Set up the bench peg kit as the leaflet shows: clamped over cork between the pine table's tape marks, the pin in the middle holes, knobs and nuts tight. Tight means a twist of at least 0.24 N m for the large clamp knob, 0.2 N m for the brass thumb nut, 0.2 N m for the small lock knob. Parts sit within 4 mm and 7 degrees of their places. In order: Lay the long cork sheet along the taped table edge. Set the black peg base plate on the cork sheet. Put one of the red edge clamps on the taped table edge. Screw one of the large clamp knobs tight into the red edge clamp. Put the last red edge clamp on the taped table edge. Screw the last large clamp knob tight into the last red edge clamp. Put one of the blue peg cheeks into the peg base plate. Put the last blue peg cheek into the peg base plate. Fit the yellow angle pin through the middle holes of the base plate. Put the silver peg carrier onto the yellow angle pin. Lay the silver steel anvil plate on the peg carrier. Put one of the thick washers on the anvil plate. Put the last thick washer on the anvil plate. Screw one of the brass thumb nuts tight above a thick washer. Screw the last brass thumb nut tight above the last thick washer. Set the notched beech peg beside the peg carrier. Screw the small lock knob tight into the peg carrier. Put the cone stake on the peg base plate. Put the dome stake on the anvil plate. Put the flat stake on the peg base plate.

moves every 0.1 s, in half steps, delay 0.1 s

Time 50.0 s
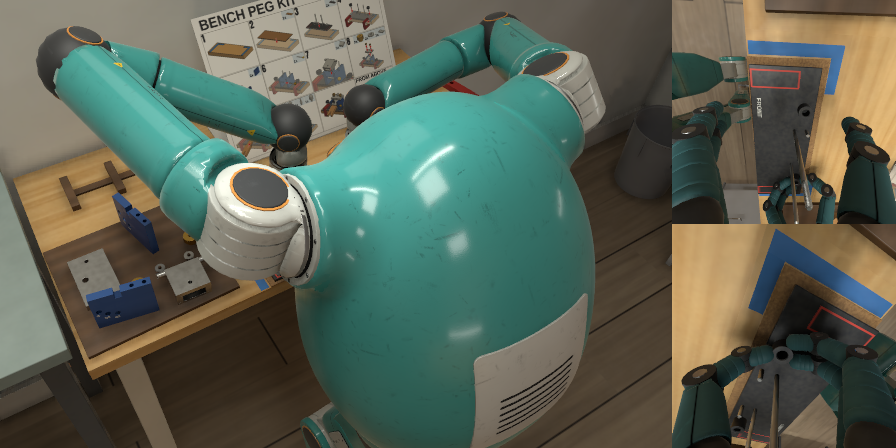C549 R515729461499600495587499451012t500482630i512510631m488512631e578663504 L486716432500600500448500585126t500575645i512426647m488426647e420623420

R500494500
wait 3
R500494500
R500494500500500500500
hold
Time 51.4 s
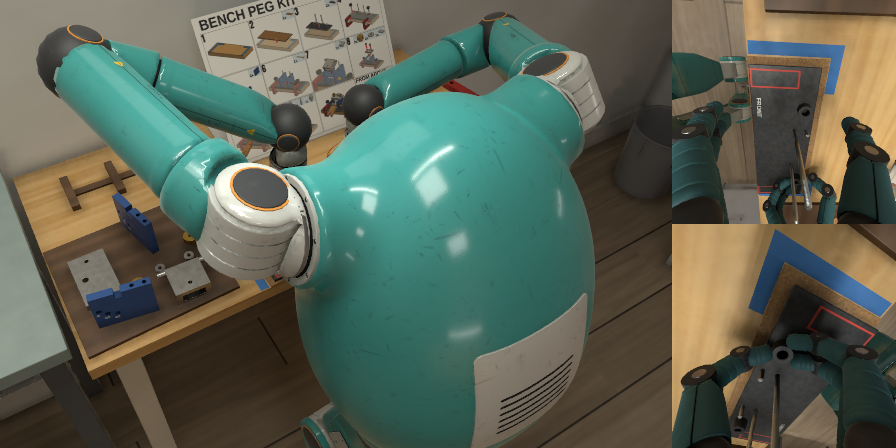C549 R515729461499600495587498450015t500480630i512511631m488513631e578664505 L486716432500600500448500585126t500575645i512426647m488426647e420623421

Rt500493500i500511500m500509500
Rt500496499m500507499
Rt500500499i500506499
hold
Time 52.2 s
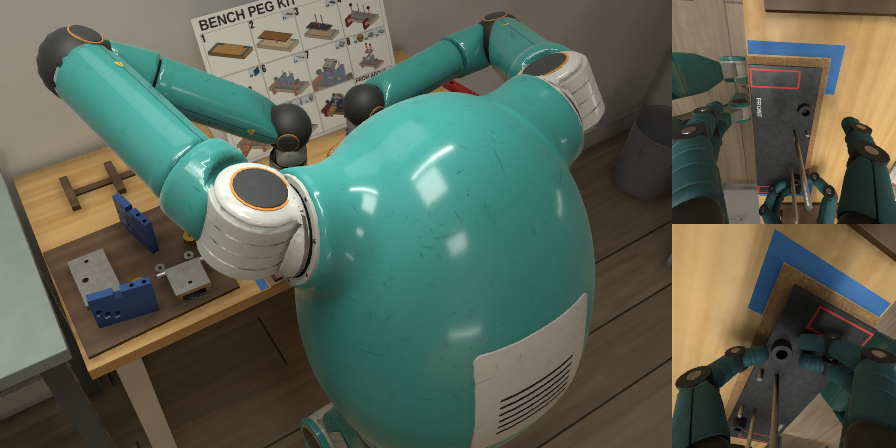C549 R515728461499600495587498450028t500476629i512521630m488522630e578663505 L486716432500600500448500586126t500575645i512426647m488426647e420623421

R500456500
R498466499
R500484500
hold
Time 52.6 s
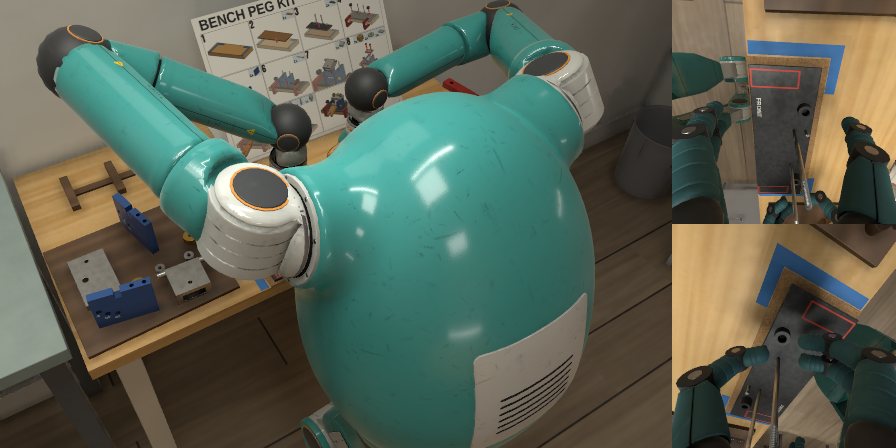C549 R515720461499600496587499450028t500477629i512521630m488522630e577658506 L486716432500600500448500586126t500575645i512426647m488426647e420623421

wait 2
Rt500498503i500503503m500502503
Rt500487511i500515512m500514512
Rt500468517i500534517m500533517
Rt500456513i500543513m500543513
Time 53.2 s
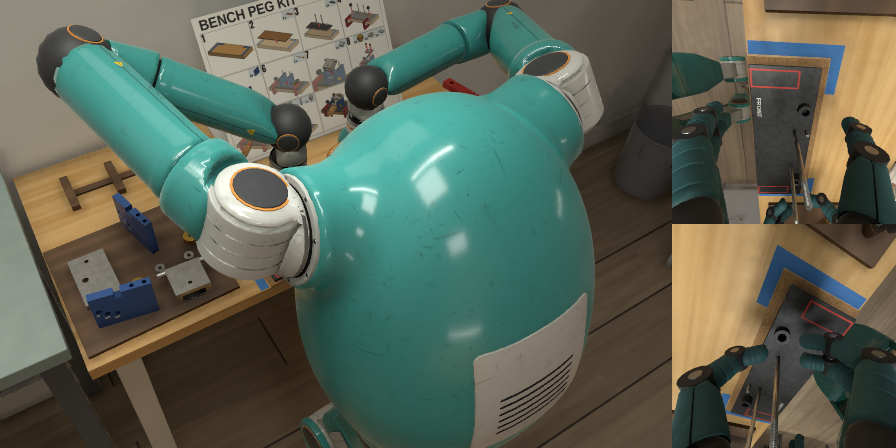C549 R515719461499600496587499450035t500473633i512525635m488526635e577658506 L486716432500600500448500585126t500575645i512426647m488426647e420623421

Ri500537505m500537505
Rt500478499
Rt500490498i500510498m500509498
Ri500503499m500503499
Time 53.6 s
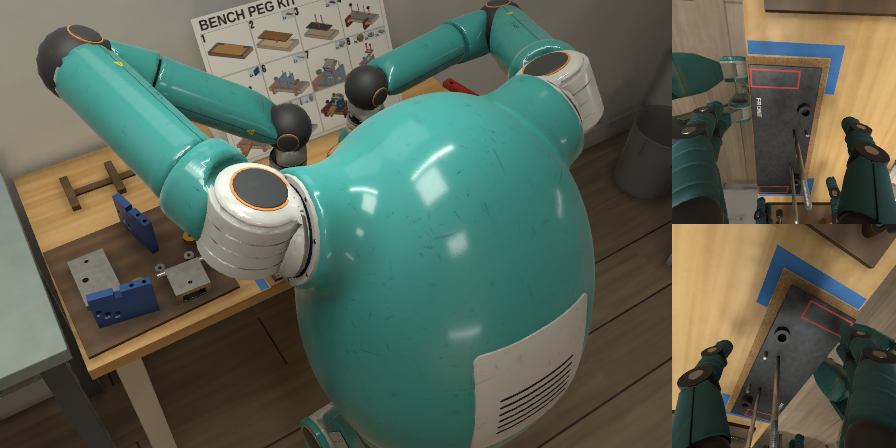C549 R515719461499600496587499450124t500430647i512571647m488571647e577658506 L486716432500600500448500585126t500575645i512426647m488426647e420623421

Rt500499500i500500499m500500499
R509496511500510500500t500512500i500491500m500491500
R527490531500524500500i500488500m500488500
R546484552500540497500t500511499i500488500m500488500
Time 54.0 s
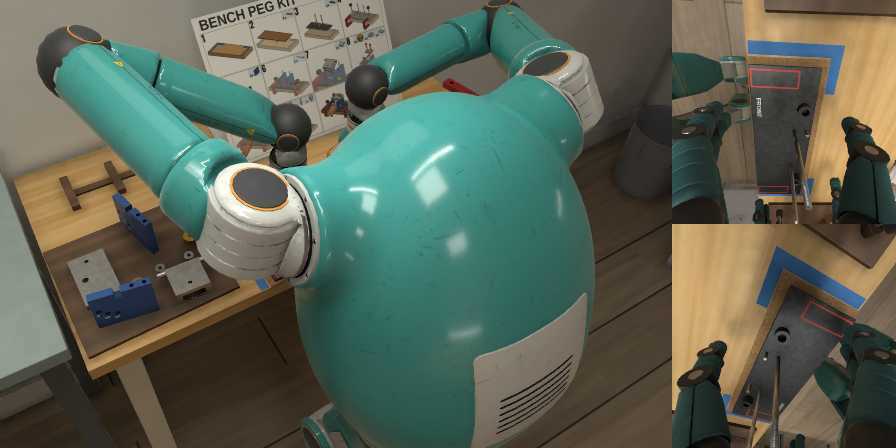C549 R515719461499600496586499450126t500426646i512573647m488573646e579658506 L486716432500600500448500585126t500575645i512426647m488426647e420623421

R562478571500554497500t500507500i500489500m500489500
R573476584501564498500t500506500i500489500m500488500
R578474590502570497500t500506500i500488500m500488500
R580472591502570497500t500506500i500489500m500488500
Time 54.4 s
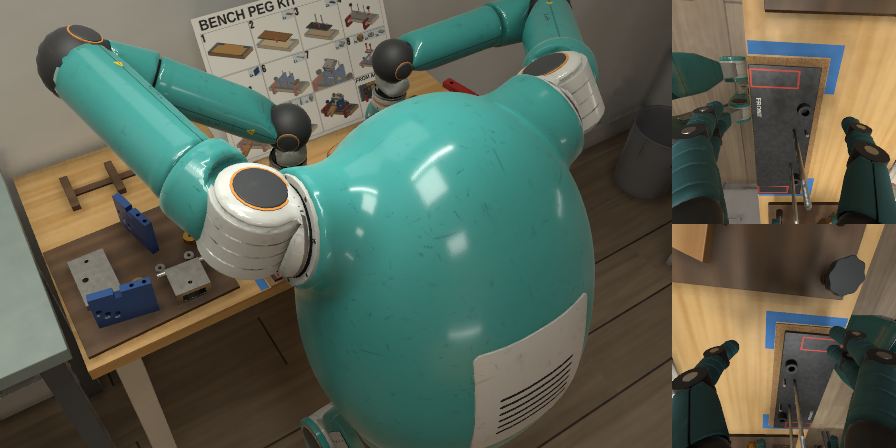C549 R529715477499600497559498419097t500441646i512556647m488555647e599650506 L486716432500600500448500585126t500575645i512426647m488426647e420623421

R582472592501572498500t500507500i500488500m500488500
R580472591501572498500t500507500i500488500m500488500
R579472593502572497500t500508500i500488500m500488500
R579472593502570497500t500509500i500489500m500489500
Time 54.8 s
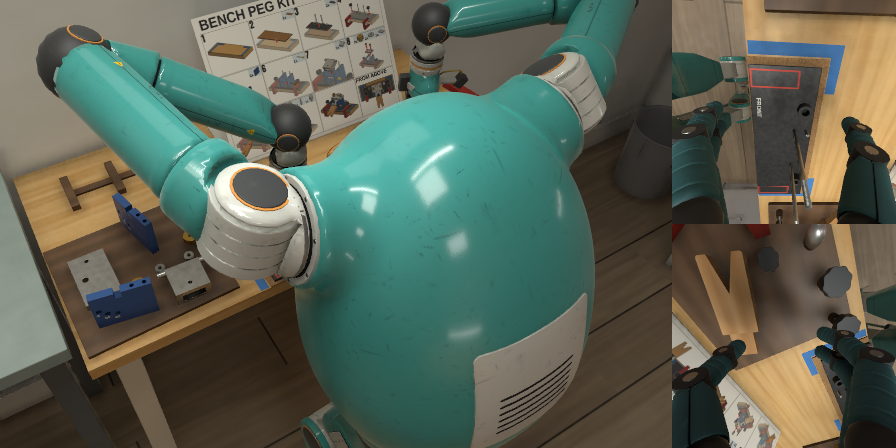C549 R546709497499600498509498400076t500449646i512542647m488541647e620637498 L486716432500600500448500585126t500575645i512426647m488426647e420623421

R580472591501570498500t500509500i500495500m500495500
R578472590501570498500t500509500i500495500m500496500
R576474586501568498500t500511500
R566478573503558500500t500503499i500496499m500496499
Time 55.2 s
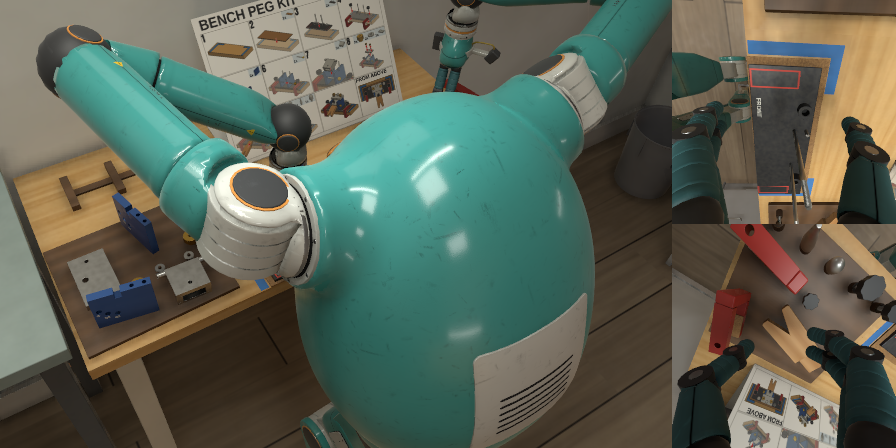C549 R563703517499600499456499410056t500459646i512533647m488532647e631627490 L486716432500600500448500585126t500575645i512426647m488426647e420623421

R550484557503544500500t500514497i500487497m500488497
R531490536501526498500t500503500i500498500m500498500
R512496514501510498500t500513498i500493499m500493499
Rt500498501i500506501m500506501
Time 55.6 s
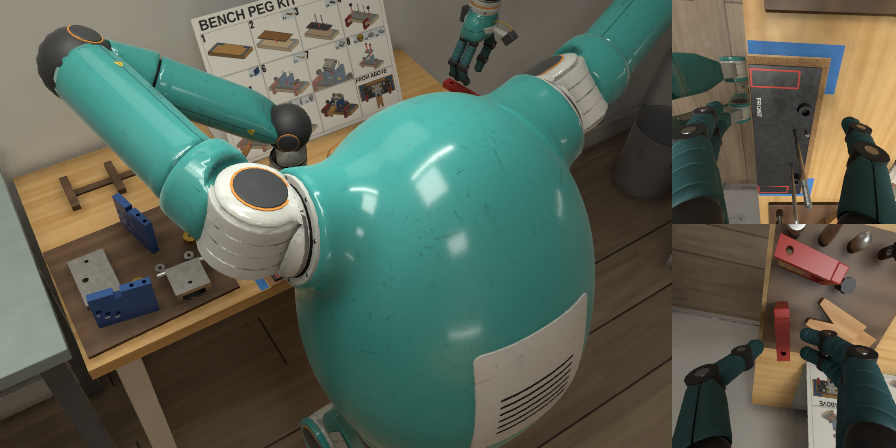C549 R575699530499600499429499430037t500470644i512524645m488524645e634624487 L486716432500600500448500585126t500575645i512426647m488426647e420623421

Rm500505501
Ri500506501
R500506500
R497526500
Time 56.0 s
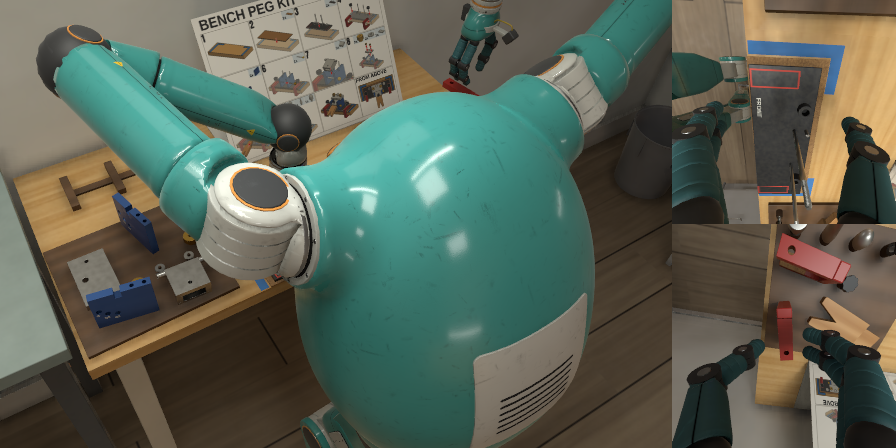C549 R575699530500600500428500431043t500469645i512529646m488529646e634624487 L486716432500600500448500585126t500575645i512426647m488426647e420623421

R497544500
R497548500503500500500
R498542499
R500532497e498504503
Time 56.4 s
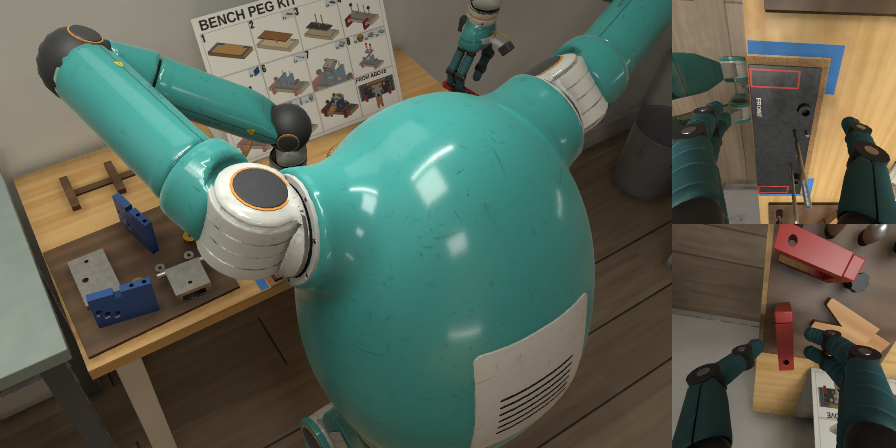C549 R574706530500600501428500431044t500469645i512530647m488530647e633627488 L486716432500600500448500585126t500575645i512426647m488426647e420623421

R500520500
hold
hold
Rt500501500i500498500m500498500
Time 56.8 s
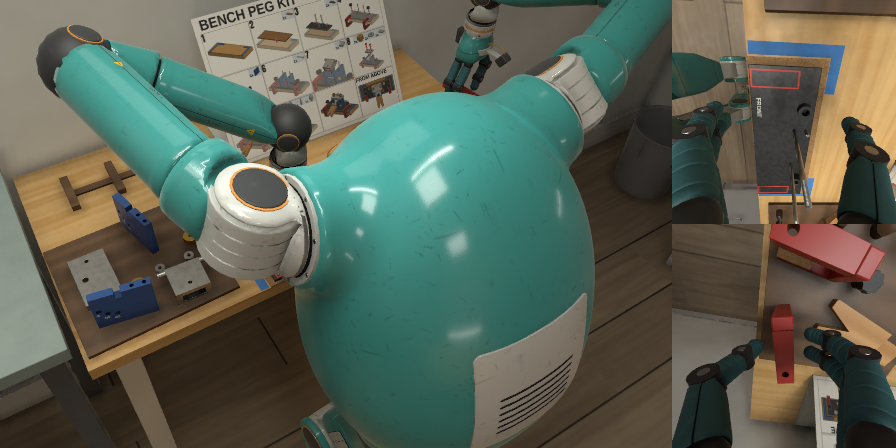C549 R574711530500600501428501431044t500469645i512530647m488530647e632628489 L486716432500600500448500585126t500575645i512426647m488426647e420623421

Rt500505500i500495500m500495500
Rm500495500
Rt500505500i500495500m500495500
Rt500505500i500495500m500495500
Rt500505500i500495500m500495500
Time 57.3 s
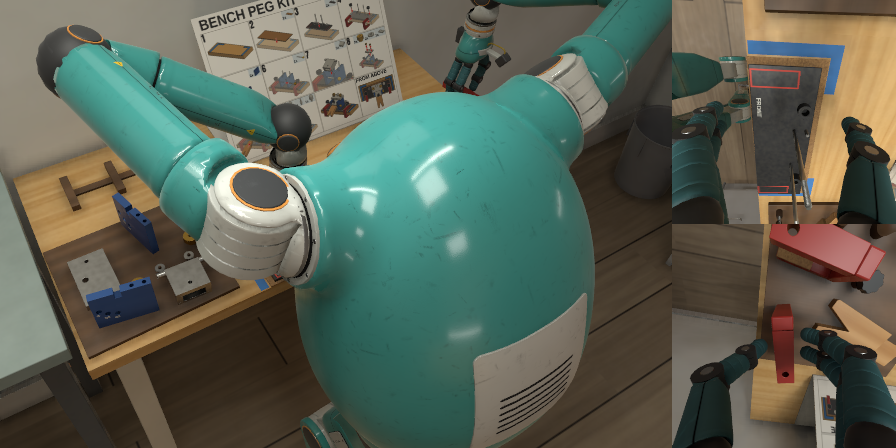C549 R574711530500600501428501431036t500473645i512526646m488526647e632628489 L486716432500600500448500585126t500575645i512426647m488426647e420623421

Rt500505500i500495500m500495500
Rt500505500i500495500m500495500
Rt500505500i500495500m500495500
Rt500505500i500495500m500495500
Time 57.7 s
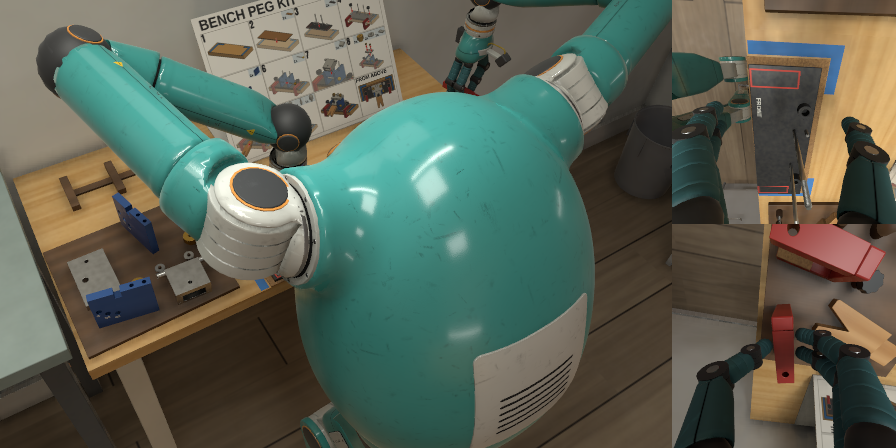C549 R574711530500600501428501431023t500479645i512520647m488520647e632628489 L486716432500600500448500585126t500575645i512426647m488426647e420623421

Rt500499500i500495500m500495500
Rt500505498i500496498m500496498
Rt500514494i500491496m500490496
Rt500522490i500486494m500486494
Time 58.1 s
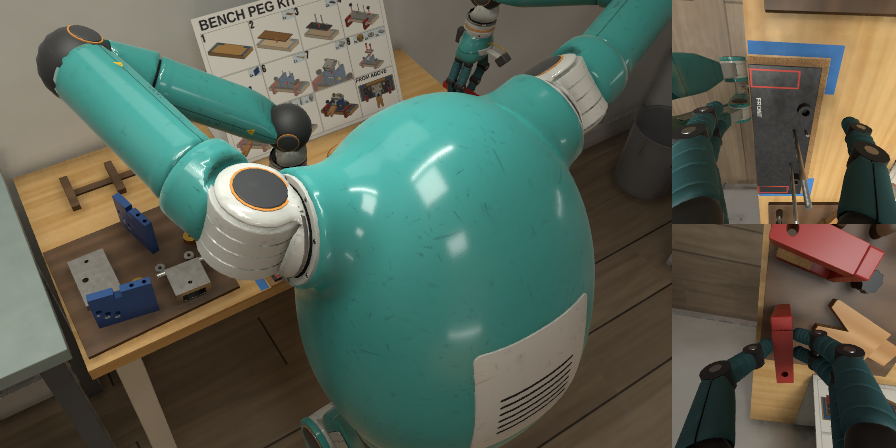C549 R574711530500600501428501431019t500480646i512517647m488516647e632628489 L486716432500600500448500585126t500575645i512426647m488426647e420623421

R502500501i500485494m500485494
Rt500520491m500484494
hold
hold
R500476500i500484494
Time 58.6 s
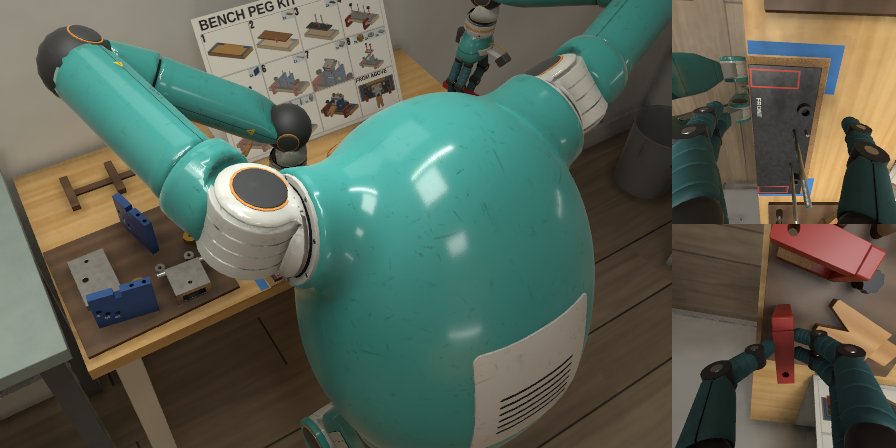C549 R574711530500600501428501431016t500483645i512516646m488516646e632628489 L486716432500600500448500585126t500575645i512426647m488426647e420623421

R500448500
R499420502
R498406499
R498412499
